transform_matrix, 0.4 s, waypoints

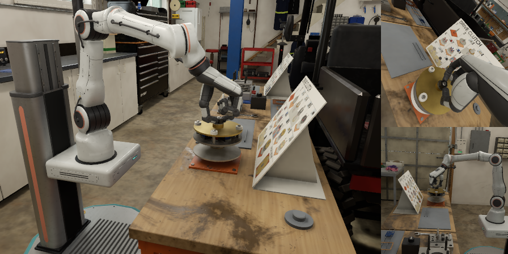R 598 -103 131, 0 0 -100, 85 53 0, 5, tips 16 48 154, 29 86 157, 9 62 100, -14 58 89, -30 58 80. Base. Camera 718 -954 419, -23 91 -33, 97 25 1
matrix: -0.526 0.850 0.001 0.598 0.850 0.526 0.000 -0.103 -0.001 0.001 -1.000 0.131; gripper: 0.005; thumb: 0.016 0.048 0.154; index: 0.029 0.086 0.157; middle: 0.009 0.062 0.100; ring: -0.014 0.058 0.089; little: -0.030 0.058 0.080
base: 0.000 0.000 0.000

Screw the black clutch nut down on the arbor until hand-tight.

matrix: -0.518 0.855 0.001 0.596 0.855 0.518 0.001 -0.101 0.000 0.001 -1.000 0.132; gripper: 0.012; thumb: 0.024 0.041 0.154; index: 0.025 0.091 0.157; middle: 0.009 0.062 0.098; little: -0.031 0.058 0.079
